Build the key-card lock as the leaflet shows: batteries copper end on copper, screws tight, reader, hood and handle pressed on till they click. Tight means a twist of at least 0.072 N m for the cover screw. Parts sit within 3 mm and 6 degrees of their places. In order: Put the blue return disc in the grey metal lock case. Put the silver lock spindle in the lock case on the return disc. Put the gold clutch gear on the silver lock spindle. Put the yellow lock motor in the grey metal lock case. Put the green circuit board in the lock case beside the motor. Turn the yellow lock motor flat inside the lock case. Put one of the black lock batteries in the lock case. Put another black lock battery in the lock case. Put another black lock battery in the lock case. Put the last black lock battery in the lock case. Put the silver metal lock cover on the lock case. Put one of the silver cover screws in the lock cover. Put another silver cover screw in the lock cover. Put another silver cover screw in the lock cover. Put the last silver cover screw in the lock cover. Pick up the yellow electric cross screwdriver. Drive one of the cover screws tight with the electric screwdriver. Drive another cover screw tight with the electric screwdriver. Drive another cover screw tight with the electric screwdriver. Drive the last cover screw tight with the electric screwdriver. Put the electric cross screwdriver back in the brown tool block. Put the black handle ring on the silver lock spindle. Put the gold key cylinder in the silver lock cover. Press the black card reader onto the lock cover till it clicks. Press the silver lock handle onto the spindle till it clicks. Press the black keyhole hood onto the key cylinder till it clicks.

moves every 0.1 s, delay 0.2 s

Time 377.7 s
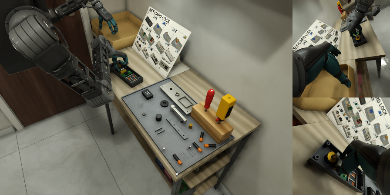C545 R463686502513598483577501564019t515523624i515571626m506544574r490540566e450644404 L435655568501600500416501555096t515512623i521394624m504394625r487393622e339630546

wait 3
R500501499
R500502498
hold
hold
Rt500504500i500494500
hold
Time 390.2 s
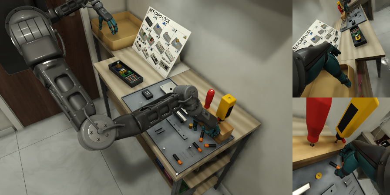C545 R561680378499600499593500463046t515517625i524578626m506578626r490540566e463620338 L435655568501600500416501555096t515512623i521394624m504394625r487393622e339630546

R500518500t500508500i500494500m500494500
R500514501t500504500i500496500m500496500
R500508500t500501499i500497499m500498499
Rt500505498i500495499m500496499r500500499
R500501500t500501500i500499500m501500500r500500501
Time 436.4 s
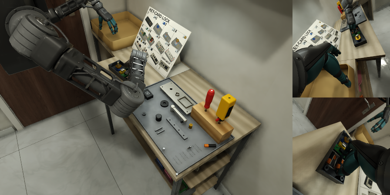C545 R481686485521597516437501577029t514516624i515575625m506545563r490543556e481622373 L435655568501600500416501555096t515512623i521394624m504394625r487393622e339630546

Rt500497500i500503500
hold
hold
Rm500499503r500499502
Rt500501500i500501500m500500506r500499505
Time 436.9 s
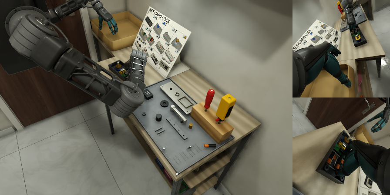C545 R481686485521597516437501577033t514513625i515578626m506545563r490543556e481622373 L435655568501600500416501555096t515512623i521394624m504394625r487393622e339630546

R500498500m500500506r500499505
R500485500m500500506r500499506
R500473500m500499505r500499505
R500475500m500499504r500499504
R500485500
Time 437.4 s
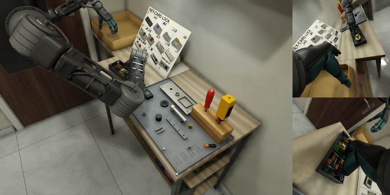C545 R481681485521596516437501577033t514514625i515579626m506544572r490541564e483620373 L435655568501600500416501555096t515512623i521394624m504394625r487393622e339630546

R500493500
hold
hold
hold
hold
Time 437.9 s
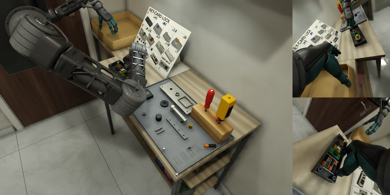C545 R481676485521597516437501577032t514514625i515579626m506543574r490540566e484619372 L435655568501600500416501555096t515512623i521394624m504394625r487393622e339630546

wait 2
R500478500
R500456500
R501444500
R500449500e512481500
R499468500
hold
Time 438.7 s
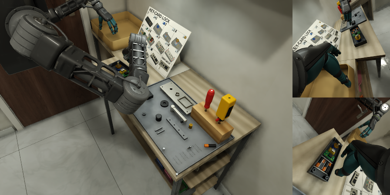C545 R481659485521596516437501577032t514514625i515579626m506543574r490540566e488612372 L435655568501600500416501555096t515512623i521394624m504394625r487393622e339630546

hold
R500500500
hold
B509500500
B524500500
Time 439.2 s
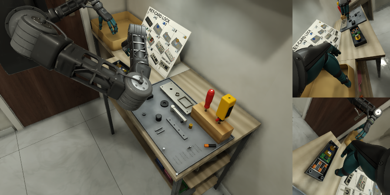C545 R481653485521597516437501577032t514514625i515579626m506543574r490540566e489611372 L435655568501600500416501555096t515512623i521394624m504394625r487393622e339630546

B536500500
B537500500
B526500500
L497502498500500501500
hold
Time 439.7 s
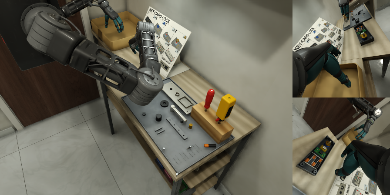C545 R495653493521596516437501577032t514514625i515579626m506543574r490540566e501611379 L449655576501600500416501555096t515512623i521394624m504394625r487393622e352630554

hold
hold
hold
hold
hold
